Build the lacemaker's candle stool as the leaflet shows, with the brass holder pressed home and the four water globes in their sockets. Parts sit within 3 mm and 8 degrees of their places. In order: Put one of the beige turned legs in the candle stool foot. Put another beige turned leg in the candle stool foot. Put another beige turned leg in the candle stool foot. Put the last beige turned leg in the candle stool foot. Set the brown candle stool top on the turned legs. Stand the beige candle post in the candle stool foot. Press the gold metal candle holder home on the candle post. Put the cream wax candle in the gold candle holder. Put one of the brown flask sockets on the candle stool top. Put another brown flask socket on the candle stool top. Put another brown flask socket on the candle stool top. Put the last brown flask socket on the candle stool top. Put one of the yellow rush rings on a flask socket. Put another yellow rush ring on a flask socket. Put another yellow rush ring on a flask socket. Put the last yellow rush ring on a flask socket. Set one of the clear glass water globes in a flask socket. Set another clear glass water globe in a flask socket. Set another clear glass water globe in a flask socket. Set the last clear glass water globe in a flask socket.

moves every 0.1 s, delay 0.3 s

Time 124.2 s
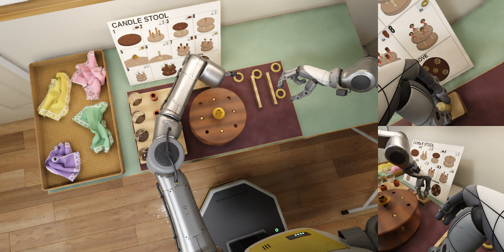C580 R591722322454582465439500579048t513519634i525583636m506583635r489544571e701686271 L518758346506598481530480407011t516465634i526440636m506435636r489457571e483679257

L500495498t500493498m500507497r500500497
L500491498t500492498r500500497
L500486498
L499481498t500492498i499503499r500499497
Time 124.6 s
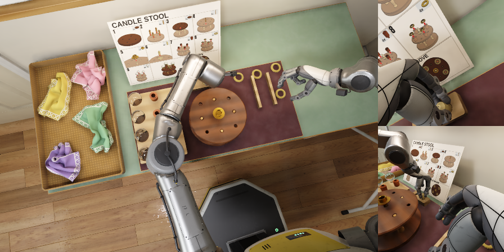C580 R591722322454582465439500579048t513519634i525583636m506583635r489544571e701686271 L518757346506598481530480407010t516464634i526441636m507435636r489456567e483679257

L499478498
L499474499t500492498m500505498r500499498
L499471499t500493498r500499499
L500465500t500493498r500498499
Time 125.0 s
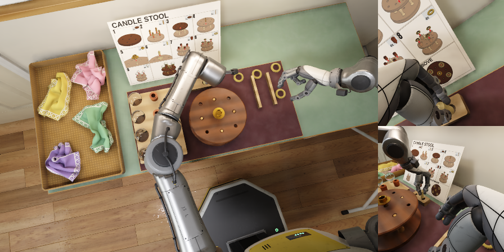C580 R591722322454582465439500579048t513519634i525583636m506583635r489544571e701686271 L518751346506598481530480407008t516464634i525442635m507437635r489456563e482676257

L500461499t500494498
L500458499t499494498
L500458496t499494498m499505498
L502460489499500499500t499494498
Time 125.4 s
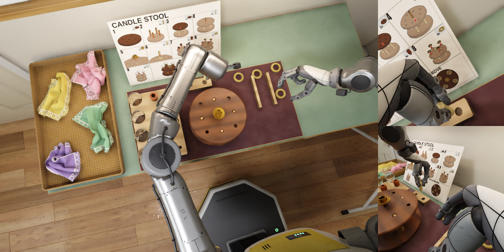C580 R591722322454582465439500579048t513519634i525583636m506583635r489544571e701686271 L518739347506598481531480407006t516462634i525442635m507437635r489454561e481669257

L504464480t499494498
L506474470499500500500t499493498i500503499m500505498
L509484462498500500500t499492498m500506498e485481488
L510493458t499491497i499503499r500500499
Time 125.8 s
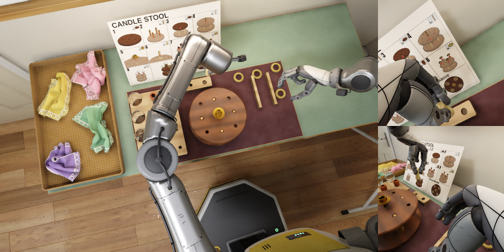C580 R591722322454582465439500579048t513519634i525583636m506583635r489544571e701686271 L518724345507598481530480407006t517462634i525442635m506437635r489453561e479660255

L511497457t499491497i499503499
L510500459498500500500t499491497
L510500461t498492498m500507497
L509499465498500499500t498492498
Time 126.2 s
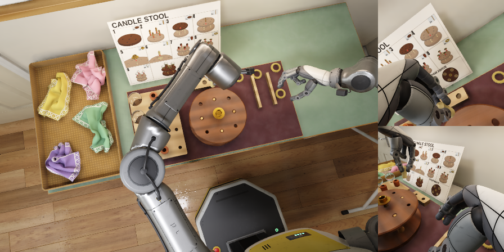C580 R591722322454582465439500579048t513519634i525583636m506583635r489544571e701686271 L523716329507598480530479407005t517462633i525443635m506437635r489453560e472651249

L508499469t498492498
L507501473t498491497
L505502477498500500500t498491497i500502499
L504505483t498491497
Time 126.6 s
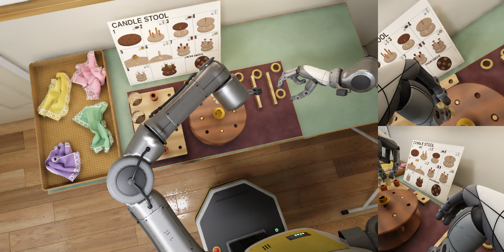C580 R591722322454582465439500579048t513519634i525583636m506583635r489544571e701686271 L527716314507597479530478407005t517462634i525443635m506438635r489453560e466647244

L502508489t498492497
L500508495t498492498
L500505498t498492498i499502500
L500502498t498491498
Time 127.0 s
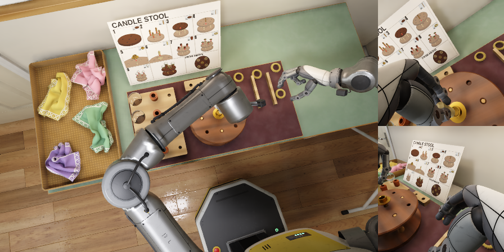C580 R591722322454582465439500579048t513519634i525583636m506583635r489544571e701686271 L529718306507597477531476408005t517462634i526443635m506438635r489453560e464646242

Lt498491497
Lt497491497
Lt497492497
Lt497492497
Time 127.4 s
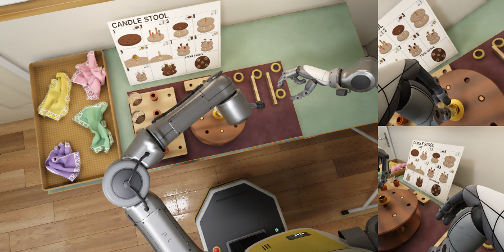C580 R591722322454582465439500579048t513519634i525583636m506583635r489544571e701686271 L529720305507597477531476408005t517462634i526443635m506438635r489453560e464648243

L499500499502500501500t497492497
L500501498505500501500t497491497
L500502497509500502500t497491497
L499502497511500503500t497492497
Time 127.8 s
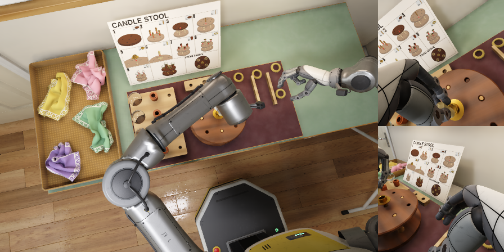C580 R591722322454582465439500579048t513519634i525583636m506583635r489544571e701686271 L529720305507597477531476408005t517462634i526443635m506438635r489453560e464648242

L499503497512500503500t497492497
L500504497511500503500t497492497
L500503497509500503500t496492498
L500502498507500502500t496492498
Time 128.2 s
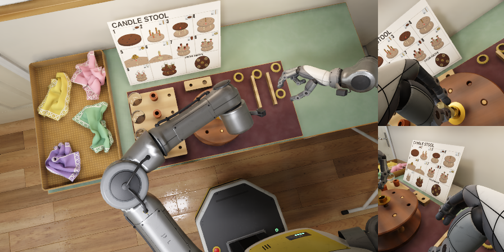C580 R591722322454582465439500579048t513519634i525583636m506583635r489544571e701686271 L529721305504599490531489406005t517462633i526443635m506438635r489453560e463646242

Lt496492497
Lt496491497
Lt496491497
Lt496492497
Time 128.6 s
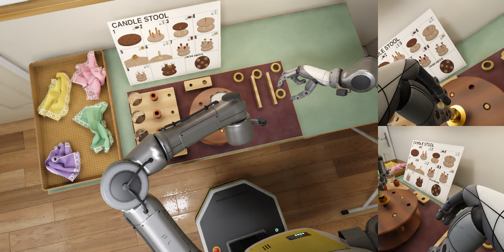C580 R591722322454582465439500579048t513519634i525583636m506583635r489544571e701686271 L529723305500600502531502405005t517462634i525443635m506438635r489453560e464645241

Lt496492497
L500501498t496492497
L500502498501500500500t496492497
L499503499t495492498
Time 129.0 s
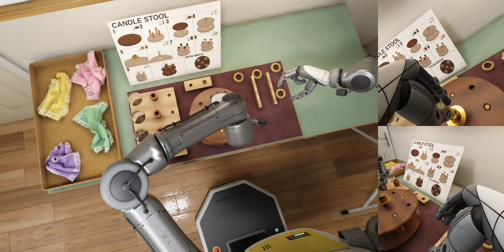C580 R591722322454582465439500579048t513519634i525583636m506583635r489544571e701686271 L529723306500600502531502405005t517462633i525443635m506438635r489453560e464645241

L499504499t495492498i500501499
L499504499t495492498
L499503498t495491497
L499503498t495492498
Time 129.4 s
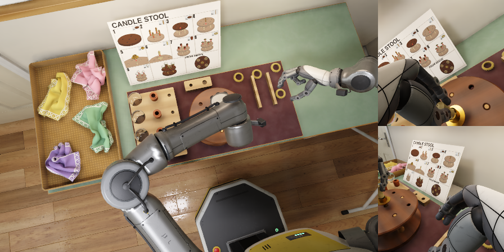C580 R591722322454582465439500579048t513519634i525583636m506583635r489544571e701686271 L529724306500600503531502405005t517462633i525443635m506438635r489453560e464646242

L500504498t495492498
L500504499t495492498
L499503499t495492497m500507496
L499503498t495492497
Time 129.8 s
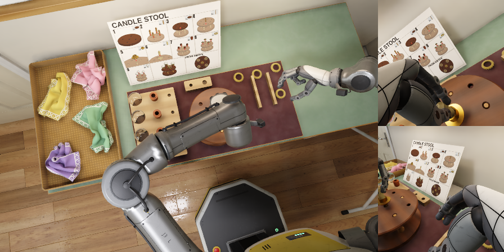C580 R591722322454582465439500579048t513519634i525583636m506583635r489544571e701686271 L529726305500600503531502405006t517462634i526443635m506438635r489453560e464647242

L499503498t495492497
Lt495491497
Lt495491497
Lt495492497
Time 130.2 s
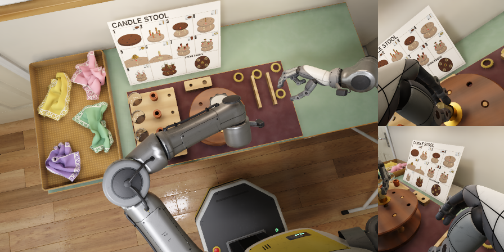C580 R591722322454582465439500579048t513519634i525583636m506583635r489544571e701686271 L529727305500600502531502405006t516462634i526443635m507438635r489453560e464648242

Lt495492497
Lt495492497
Lt495492497
Lt498496499m500503499
Lt500500501i500499500m500500501
Lt500501500m500499500
Li500499500
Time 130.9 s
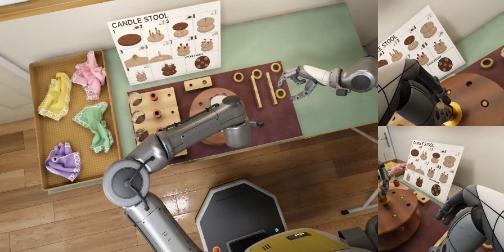C580 R591722322454582465439500579048t513519634i525583636m506583635r489544571e701686271 L529728305500600503531502405006t517462633i526443635m507438635r489453560e464648242

Lt500501499i500499500m500499499
Li500498500
Lt499505500i500494500m500495500r500500501
Lt499509500i500487500m500491500r500502505
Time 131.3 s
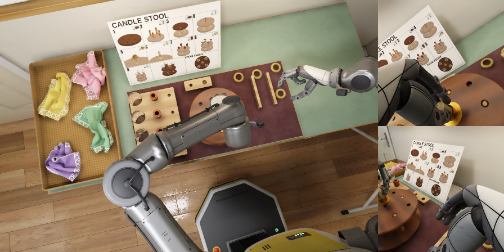C580 R591722322454582465439500579048t513519634i525583636m506583635r489544571e701686271 L529728305500600503531502405009t516464634i526442635m507436635r489453560e464648242

Lt498511501i500485501m500489501r500503507
Lt498512501i500485501m500489501r500502507
Lt498512500i500488500m500489500r500501506
Lt498511500i500489500m500490500
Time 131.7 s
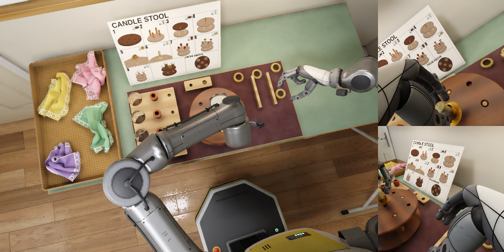C580 R591722322454582465439500579048t513519634i525583636m506583635r489544571e701686271 L529728305500600503531502405024t515471633i526431635m507429635r489455563e464648242

Lt499506500
Lt500501500r500500501
hold
hold
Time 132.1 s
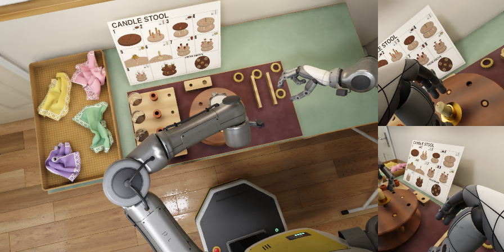C580 R591722322454582465439500579048t513519634i525583636m506583635r489544571e701686271 L529728305500600503531502405054t513485634i526415635m507415635r489457571e464648242

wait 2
L499498499
L499495499
L500490498
L500484498
L497478499
L493473500
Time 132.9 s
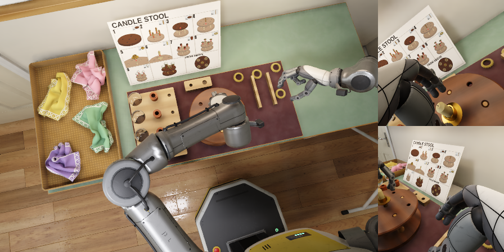C580 R591722322454582465439500579048t513519634i525583636m506583635r489544571e701686271 L529727305500600503531502405055t513485634i526413635m507414635r489457571e464648242

L482476502
L468487505
L457498508
L453502509e478504480
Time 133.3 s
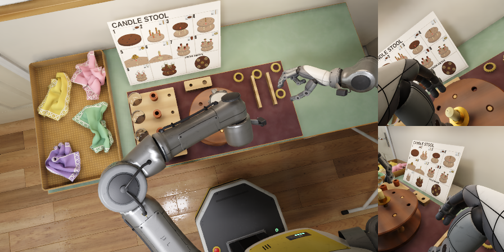C580 R591722322454582465439500579048t513519634i525583636m506583635r489544571e701686271 L529720306500600503531503405055t513485634i526413635m507414635r489457571e462644240

L454502509500500500500
L455502508
L456506509499500500500
L456510511
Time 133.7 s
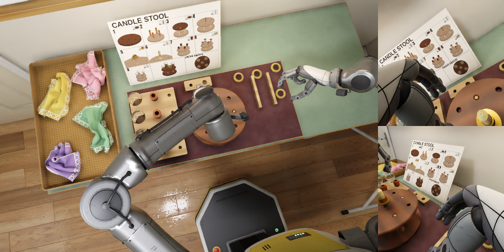C580 R591722322454582465439500579048t513519634i525583636m506583635r489544571e701686271 L513716309500600502531502405055t513485634i526413635m507414635r489457571e454643231

L457515513
L459518515
L462521517
L464522517500500500500
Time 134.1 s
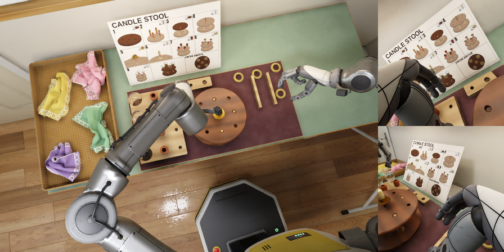C580 R591722322454582465439499579048t513519634i525583636m506583635r489544571e701686271 L494719313500600501531501405055t513485634i526413635m507414635r489457571e446647224

L465523517
L466525517
L470527515
L477529511
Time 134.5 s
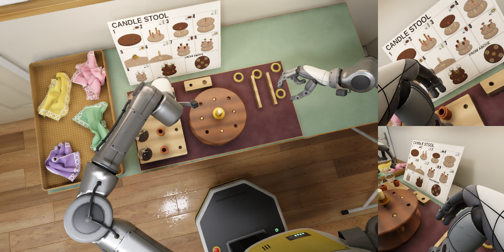C580 R591722322454582465439500579048t513519634i525583636m506583635r489544571e701686271 L478728320500600500531500405055t513485634i526413635m507414635r489457571e443654222

L485530507
L492530503
L497527501
L499523500
